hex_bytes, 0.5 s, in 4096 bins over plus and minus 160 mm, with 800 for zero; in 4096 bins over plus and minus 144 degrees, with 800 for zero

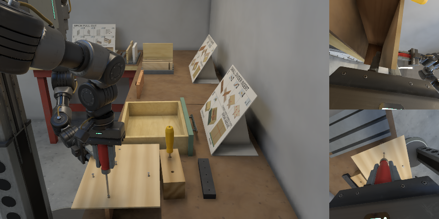R -164 458 631, 0 100 -1, -99 0 11, 27. L -245 581 827, 67 0 -75, 0 -100 0, 22. Base. Camera 1469, 0 42 91, 100 0 0

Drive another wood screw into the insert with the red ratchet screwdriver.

81A7F68047F87FDB8CFFF800800800800800800CD2800800800
